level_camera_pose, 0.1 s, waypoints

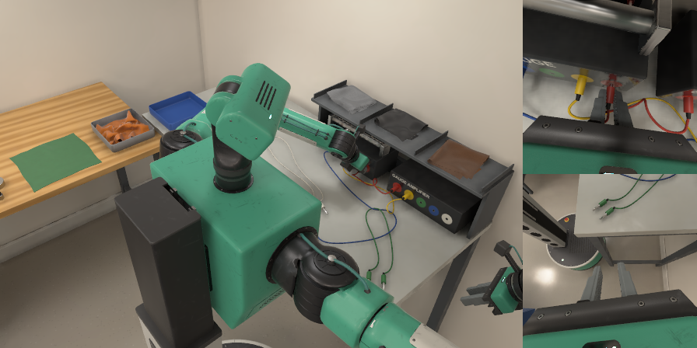R 492 907 638, -45 80 39, 67 1 74, 26. L 349 1000 1234, 47 79 39, 64 0 -77, 13. Base. Camera 1891, 0 64 77, 100 0 0
R623727410455580539567501574026 L587750559547579539564500423013 B500500500

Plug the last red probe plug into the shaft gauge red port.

R623727410456580539568501574026 L588751559548579539564499423008
